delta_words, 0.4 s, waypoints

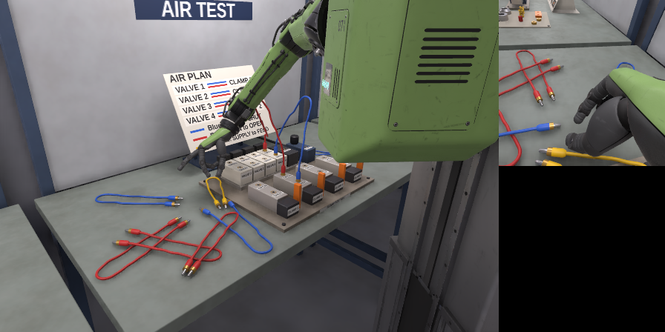R -106 416 922, 9 89 -45, -98 0 -20, 1, tips 20 32 125, 21 63 125, 6 33 91, -17 144 97. Base. Camera 1361, 0 39 92, 100 0 0

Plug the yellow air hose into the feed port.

R right 1 down 43 open 1t501500500i500501500m500500500r500500500 B500500500
